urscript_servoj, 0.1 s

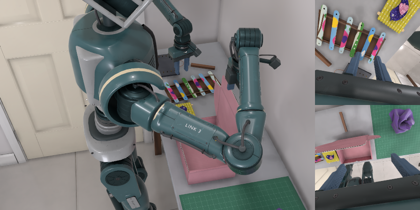R joints 83 51 -58 121 -79 115 -108, 362 -207 386, 0 0 -100, 0 -100 0, 110. L joints 96 65 -126 127 74 -65 -10, 327 268 141, -1 0 -100, -96 -27 1, 34. Torso joints 503. Base. Camera -36 -935 1141, 15 71 -69, 97 -23 -3
servoj([1.4495, 0.8822, -1.0067, 2.1203, -1.3820, 2.0098, -1.8830]) # right
rq_move(0) # right
servoj([1.6823, 1.1327, -2.1959, 2.2092, 1.2859, -1.1298, -0.1736]) # left
rq_move(175) # left
set_torso([0.503])
set_base([0.000, 0.000, 0.0000])

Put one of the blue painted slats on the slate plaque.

servoj([1.4549, 0.8820, -1.0075, 2.1181, -1.3773, 2.0113, -1.8830]) # right
servoj([1.5296, 1.1112, -2.1619, 2.1391, 1.1798, -1.0640, -0.2450]) # left
set_torso([0.501])
